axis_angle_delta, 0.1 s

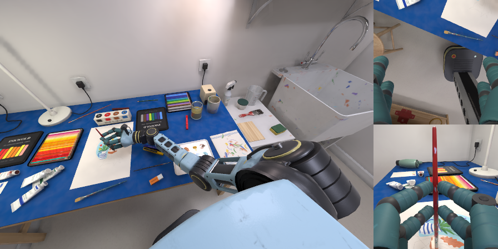R 613 83 119, 50 87 0, 87 -50 0, 3, tips 19 -10 131, 19 10 131, -19 10 131, -19 -10 131. L 465 329 404, 0 0 -100, 0 -100 0, 112, tips 19 66 131, 19 -66 131, -19 -66 131, -19 66 131. Base. Head -34 49. Camera 118 -42 613, 54 -37 -75, -56 -83 0

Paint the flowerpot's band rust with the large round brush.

right position: 0.0 -0.4 0.0; gripper: 0.0; thumb: 0.0 0.2 -0.1; index: 0.0 -0.4 -0.2; middle: 0.0 -0.4 -0.1; ring: 0.0 0.4 -0.2
left position: 0.0 0.0 0.0; rotation: 0.73 -0.69 -0.02 0.1
